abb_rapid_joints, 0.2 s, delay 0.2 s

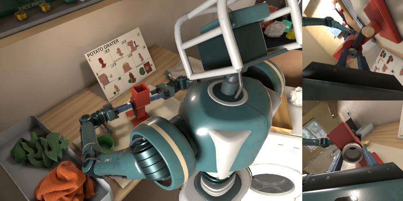R joints 34 44 -59 77 -20 55 -92, 480 -108 957, 17 99 -1, 91 -16 -38, 58. L joints 42 18 -49 50 136 -78 109, 499 12 955, -16 -99 0, 82 -13 -56, 28. Torso joints 483. Base. Camera -185 440 1753, 55 -47 -69, -65 -76 0
T_ROB_R: MoveAbsJ [34.4,43.7,-59.3,76.6,-20.5,54.6,-91.6], vmax, fine, tool0;
T_ROB_R: g_MoveTo 58.2;
T_ROB_L: MoveAbsJ [42.0,17.8,-49.1,49.7,136.0,-78.2,109.3], vmax, fine, tool0;
T_ROB_L: g_MoveTo 28.3;
Set_torso [483.5];
Set_base [0.0,0.0,0.0];

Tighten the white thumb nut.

T_ROB_R: MoveAbsJ [41.9,45.9,-72.0,76.8,-9.2,52.9,-45.9], vmax, fine, tool0;
T_ROB_R: g_MoveTo 44.9;
T_ROB_L: MoveAbsJ [40.1,15.9,-42.4,49.6,129.3,-80.6,57.4], vmax, fine, tool0;
T_ROB_L: g_MoveTo 19.3;
Set_base [0.0,0.1,0.0];
